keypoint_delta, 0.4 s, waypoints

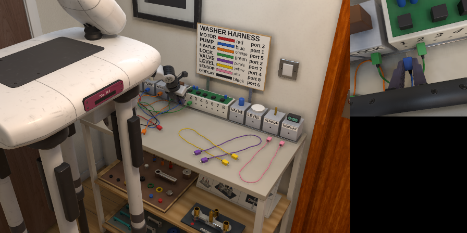R 18 908 1633, 27 87 40, 83 0 -56, 17. Base. Camera 965, -1 52 85, 100 1 0

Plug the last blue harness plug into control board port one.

R501508502514500489487500508
